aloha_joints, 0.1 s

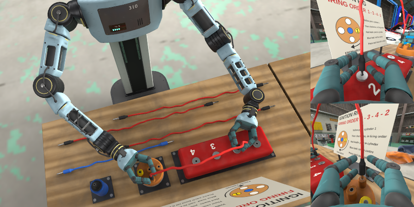R joints 61 33 -84 68 67 18 93, 708 -71 951, 79 62 0, 62 -79 0, 20, tips 18 -18 131, 19 18 131, -19 18 131, -19 -19 131. L joints 31 32 -17 53 135 -47 -11, 684 291 916, 78 -63 0, -63 -78 0, 21, tips 19 19 131, 19 -18 131, -19 -18 131, -19 18 131. Torso joints 682. Base. Camera 907 -48 1878, -45 7 -89, 27 96 -6
[0.550, 0.565, -0.301, 0.927, 2.349, -0.813, -0.198, 0.18, 0.019, 0.019, 0.131, 0.019, -0.018, 0.131, -0.019, -0.018, 0.131, -0.019, 0.018, 0.131, 1.066, 0.568, -1.459, 1.188, 1.175, 0.307, 1.625, 0.18, 0.018, -0.018, 0.131, 0.019, 0.018, 0.131, -0.019, 0.018, 0.131, -0.019, -0.019, 0.131, 0.682, 0.000, 0.000, 0.000]

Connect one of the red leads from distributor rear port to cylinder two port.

[0.542, 0.582, -0.306, 0.977, 2.340, -0.787, -0.160, 0.10, 0.019, 0.013, 0.131, 0.019, -0.013, 0.131, -0.019, -0.013, 0.131, -0.019, 0.013, 0.131, 1.070, 0.575, -1.434, 1.211, 1.188, 0.277, 1.606, 0.12, 0.018, -0.014, 0.131, 0.019, 0.014, 0.131, -0.019, 0.013, 0.131, -0.019, -0.013, 0.131, 0.682, 0.000, 0.000, 0.000]
